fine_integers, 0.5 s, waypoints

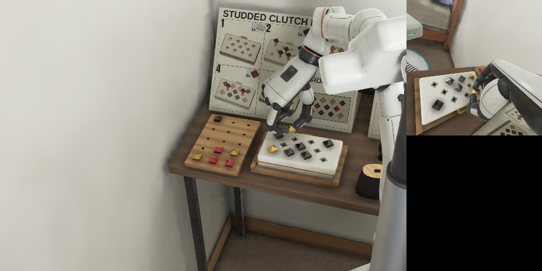R 579 -16 59, -4 -4 -100, -7 100 -3, 4, tips 24 48 155, 26 83 157, 9 64 89, -15 61 79, -31 60 72. Camera -431 504 1026, 73 -21 -65, -34 -94 -9
57920,-1614,5873,1107,-30987,562,445,2447,4765,15461,2614,8291,15676,896,6390,8932,-1470,6128,7938,-3136,5965,7210

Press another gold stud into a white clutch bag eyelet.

56395,-2335,5021,2627,-30658,636,0,2545,5405,15201,2688,7775,15452,898,6400,8934,-1505,6177,7908,-3073,5962,7215
